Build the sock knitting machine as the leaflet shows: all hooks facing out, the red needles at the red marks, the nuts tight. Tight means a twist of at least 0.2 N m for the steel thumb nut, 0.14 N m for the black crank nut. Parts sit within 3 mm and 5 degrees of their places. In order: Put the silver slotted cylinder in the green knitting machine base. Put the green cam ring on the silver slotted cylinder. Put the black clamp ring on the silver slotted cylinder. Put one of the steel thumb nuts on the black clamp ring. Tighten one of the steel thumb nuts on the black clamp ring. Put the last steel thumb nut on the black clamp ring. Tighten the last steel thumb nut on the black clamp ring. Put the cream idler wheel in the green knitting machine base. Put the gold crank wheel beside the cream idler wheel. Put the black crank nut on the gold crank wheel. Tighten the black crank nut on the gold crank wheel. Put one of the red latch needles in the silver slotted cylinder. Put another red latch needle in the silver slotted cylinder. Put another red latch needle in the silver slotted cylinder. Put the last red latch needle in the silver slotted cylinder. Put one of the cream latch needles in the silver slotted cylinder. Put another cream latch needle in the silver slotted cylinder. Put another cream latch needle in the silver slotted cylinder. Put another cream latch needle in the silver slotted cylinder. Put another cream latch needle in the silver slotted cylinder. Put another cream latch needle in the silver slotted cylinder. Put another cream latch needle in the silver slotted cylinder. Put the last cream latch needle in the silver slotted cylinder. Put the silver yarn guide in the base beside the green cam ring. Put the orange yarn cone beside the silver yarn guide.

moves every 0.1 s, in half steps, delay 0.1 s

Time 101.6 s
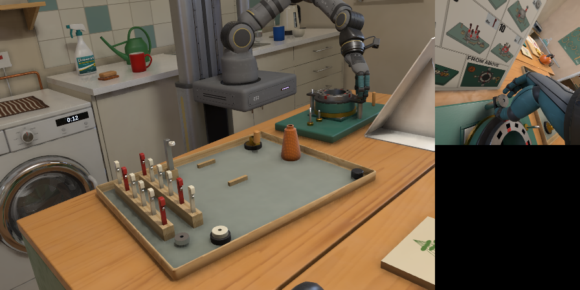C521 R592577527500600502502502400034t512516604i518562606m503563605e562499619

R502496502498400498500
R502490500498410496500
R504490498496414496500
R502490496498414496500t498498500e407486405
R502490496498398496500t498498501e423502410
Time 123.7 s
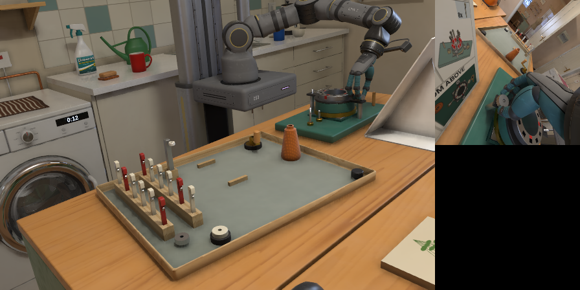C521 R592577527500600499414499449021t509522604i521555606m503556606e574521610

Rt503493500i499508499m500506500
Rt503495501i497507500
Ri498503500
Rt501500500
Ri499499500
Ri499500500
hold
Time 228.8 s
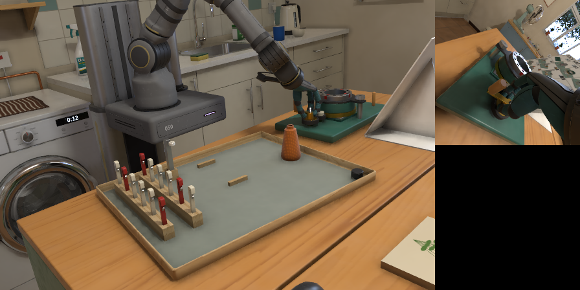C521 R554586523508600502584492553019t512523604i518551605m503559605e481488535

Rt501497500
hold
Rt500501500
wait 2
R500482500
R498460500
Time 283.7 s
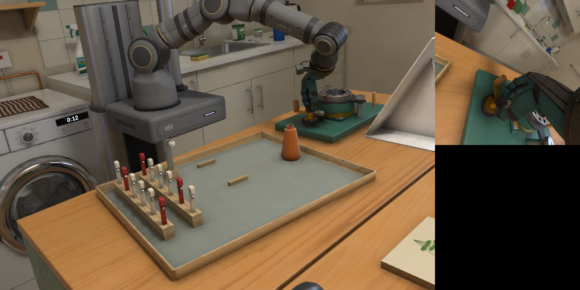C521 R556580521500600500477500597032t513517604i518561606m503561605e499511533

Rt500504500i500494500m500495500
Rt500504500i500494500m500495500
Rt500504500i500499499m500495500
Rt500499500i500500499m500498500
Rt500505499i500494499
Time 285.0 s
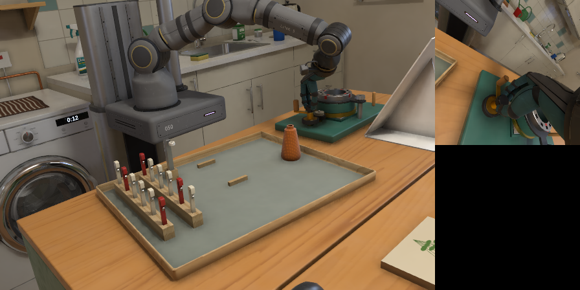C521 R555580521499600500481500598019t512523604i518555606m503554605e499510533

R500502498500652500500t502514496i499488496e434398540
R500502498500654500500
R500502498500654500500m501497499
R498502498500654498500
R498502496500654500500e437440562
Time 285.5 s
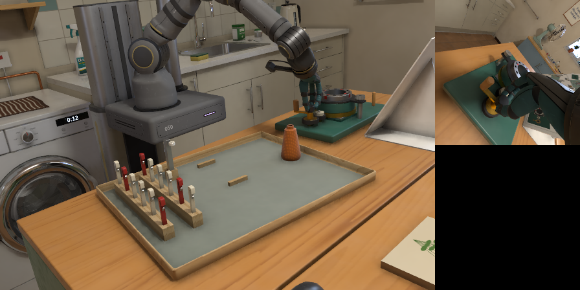C521 R555580521499600500572500570018t513522604i518553606m503553604e487492540

R496502496500652500500
R496504496500640500500
R496506498498626500500
R496508498498616500500
R498508498498614500500
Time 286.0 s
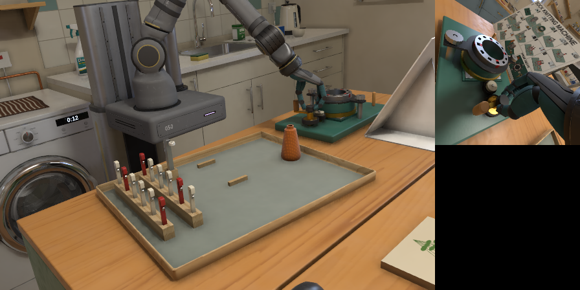C521 R555580521499600502598501479018t512523604i518555606m504554605e478483553

R500504498496618500500
R502496498494628500500t501511497
R504492500492638500500
R504492500492646500500e543704594
R502496500492652500500e555670525
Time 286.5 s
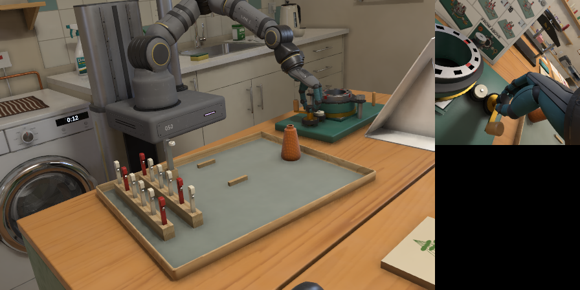C521 R555581521500600503552503414018t514523604i518555606m504553605e485507590

R498498500494654502500
R498498500496656502500
R496500500496656504500
R496500500498654504500t504513497i499489497
R496498500498626504500t502506499i500495499m500498499
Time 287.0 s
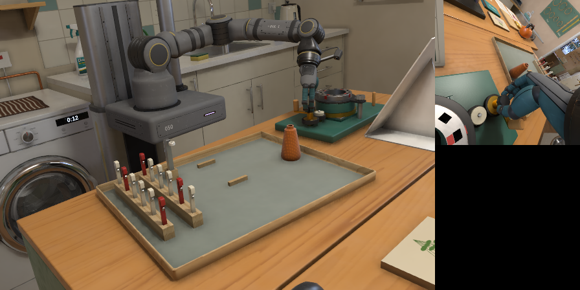C521 R556581521502600501454502411018t511523604i518554606m504554605e498531586

R498498500498582504500t500499500i500499500m500499500
R498498500t500498500i500500499m500501500
Rt500498500i499501500m500501500
Rt500497500i499501500m500502500
Rt500496500i500502500m500503500
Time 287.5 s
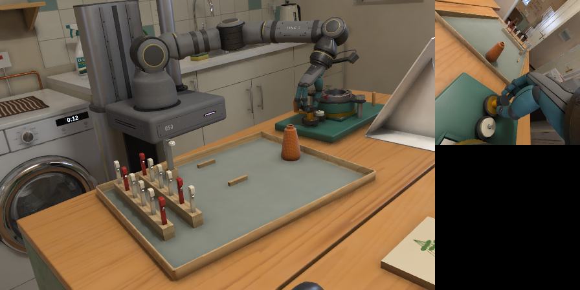C521 R556580521501600499414500449022t511521604i518557606m503556606e505532569

Rt501493500i500508499m500507500
Rt501495500i500509498
Rt501497500i500505499
Rt501499500i500501500
hold
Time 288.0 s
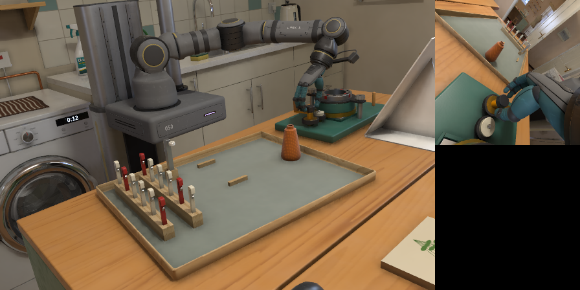C521 R556580521500600499413500450036t512515604i518565605m503563606e505532569

Ri500499500
Ri500499500
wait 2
R500500498502454500500e483504551
R500498500502410500500
R498498500500372500500
R496496502498356500500
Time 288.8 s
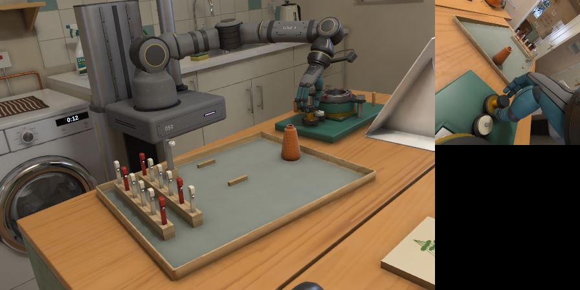C521 R556580521501600501429501430036t512515604i518564605m503563606e504532574

R496494500498350500500e416456613
R496490500496348500500
R496488498496346498500
R496492498496348498500
R494498496498352498500e446314427
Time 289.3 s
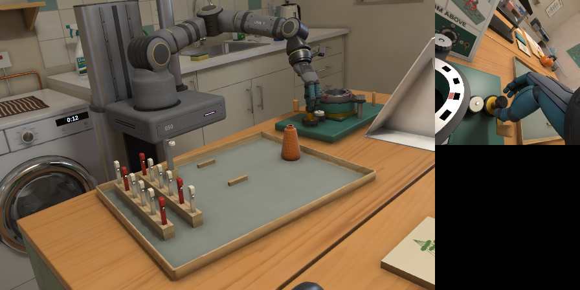C521 R556579521500600502521502402036t512515604i518564605m503563606e489522594

R494506496498358500500
R494506498498366498500
R498498500498374496500
R502488502498376494500
R506486500498368492500e484466353
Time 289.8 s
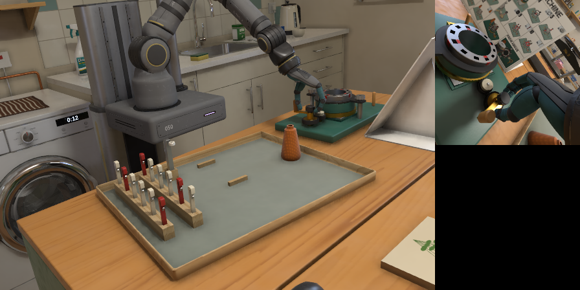C521 R554581521497600502590504457036t512515604i518564605m503563606e481488569

R506494500500360492500e514504397
R506500500502352494500
R504502498504348496500
R500502498504348498500
R498502496504348500500
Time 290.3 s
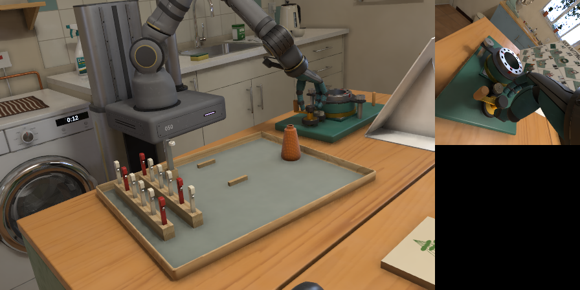C521 R555580521499600499587501548036t512515604i518564605m503563606e482487546

R496502496502348500500e571588446
R496502496502348502500
R496504496502348502500
R496506496502362504500t500504500i500496500m500495499
R496506496502404502500t500505500i500495500
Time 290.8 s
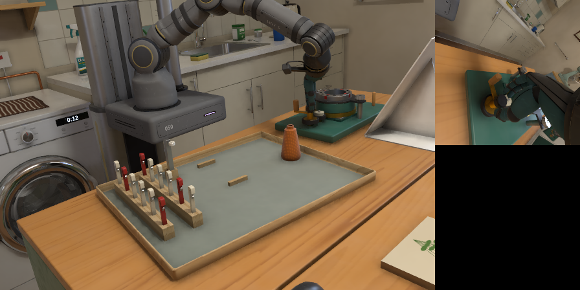C521 R556580521501600499504501600036t512515604i518563605m503563606e495503536

R498506498500448502500i500495500m500495500
Rt500504500i500495500m500496500
R500502500t500503500i500495500m500496500
Rt500503500i500500499m500495500
Rt500504500i500501500m500495500
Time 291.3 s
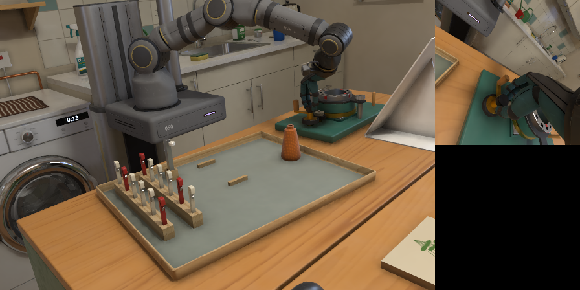C521 R556580521500600500472500596023t512521604i518557606m503556605e500513533

Rt500504500m500495500
Rt500499500m500499500
Rt501503499i500497499m500498499
R498502498500514500500t501508498i500494499m500497498
R498504498500554500500t501512497i500493498m500496498e483458511
R498502498500596500500t500508498i500496499
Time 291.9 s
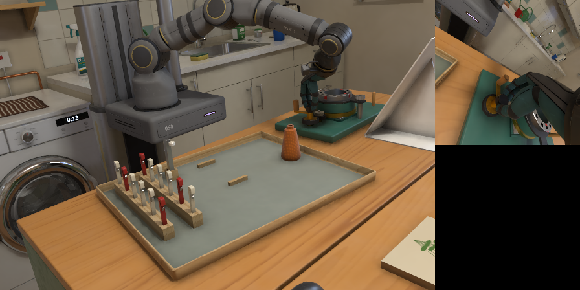C521 R556580521500600500475500597019t513523604i518557605m503554605e500513533

R498502498500628500500t501508498i499495499m501496499
R498502498500644500500t502509498e440400537
R498502500500650500500t502510498i499494499m500495499
R498502500500652500500t502512497i500494498m500495498
R498502500500652498500t502513496i500494498
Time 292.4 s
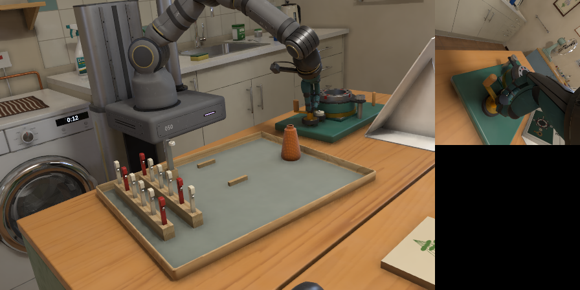C521 R556580521499600500557501582019t512523604i518556605m503552605e491497539

R498502500500650498500e433436558
R496502500500650500500
R496502500500648500500t502514496
R496504500500638500500
R496506500500626500500
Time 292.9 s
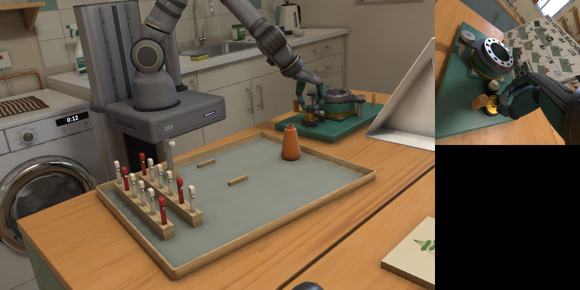C521 R555581521499600501600501495018t512524604i518556605m503553605e479484550

R498508500498620500500
R502504500498620498500t502511497i499492498m500494498e539632730
R506496502494626498500
R510488503492634496500t501509498i499489498m500497499
R510486503492642498500
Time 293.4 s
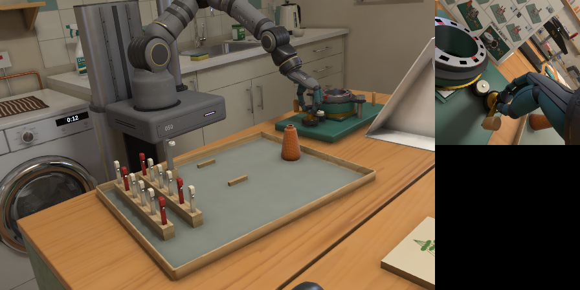C521 R554582521499600504563504423016t513525604i518557605m503550604e484498582

R506490504492648500500
R504494504494652502500t505513496i500494498m500499500
R502496502494654502500e574592436
R502498500494654504500
R502500498496652504500t508512497i499493498m501496498
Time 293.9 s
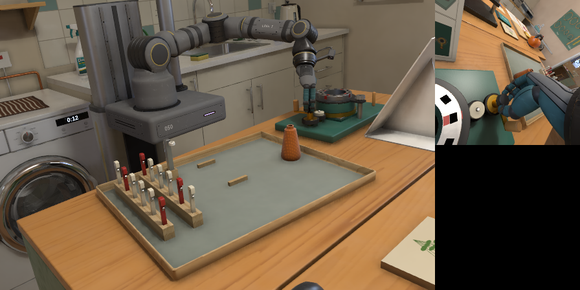C521 R555581521502600502470502405017t509524604i518556605m503553605e493528591

R500498496498638504500t505508499i499495499m501497499
R500498496498598504500t501501500i500498500m500499500
Rt500499500i501500500m499500500
Rt501498500i500501500m500500499
Rt501498500i500502500m500501499
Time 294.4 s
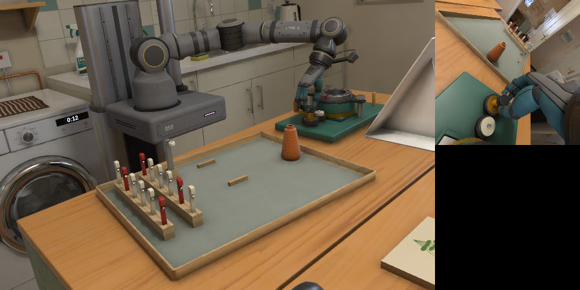C521 R556581521501600499414501448021t508523604i519557605m502555606e505533571

Rt500498500i500503500m500502500
Rt501494500i500507500m500509500
Rt503494500m501509500
Ri499503500m501506499
Rt503498500
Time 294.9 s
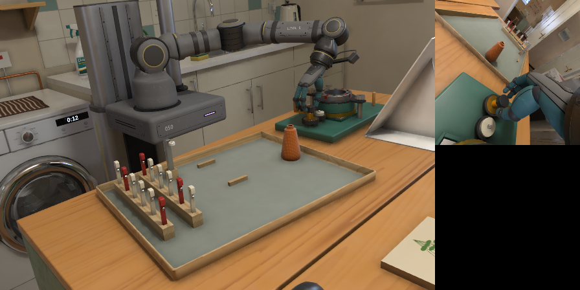C521 R556581521500600500414500450034t510517604i518564605m503563606e505533569

Rt502499500
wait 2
R500500498500460500500e483500547
R500500500500418500500
R500500500500382500500e441492624
R498500500500368500500
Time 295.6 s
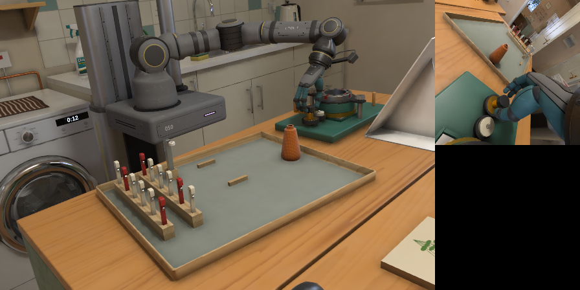C521 R556581521501600500422501437036t513515604i518564605m503564605e504533574

R498502498498362500500
R496502498496368500500t500502500i500497500m500498500e427458588
R496504500496402500500t500505500i500495500m500495500
R496502500496442500500i500495500
Ri500495500m500496500
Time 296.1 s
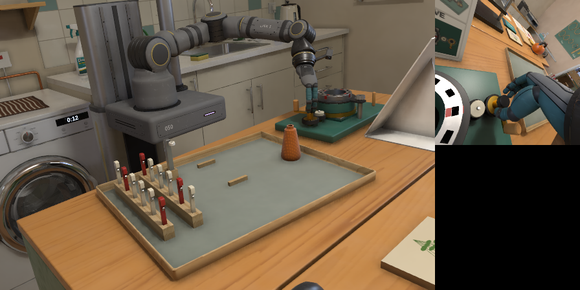C521 R556581521500600501496501400032t513517604i518561605m503562605e491527594

Rt500503500i500495500m500496500
R498502498t500503500i500495500m500496500
Rt500503500i500494500m500496500
Rt500499500i500500499m500496500
Ri500500499m500496500
